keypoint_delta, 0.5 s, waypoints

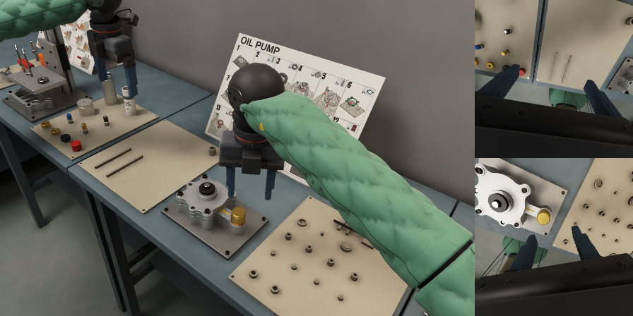R 36 471 511, 0 100 0, 100 0 -7, 59. L -282 406 818, -1 100 0, 77 0 -64, 110. Base. Camera 1388, 2 61 79, 100 -3 0

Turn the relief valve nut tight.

R579462443471501519527501481 L501500499 B500500500
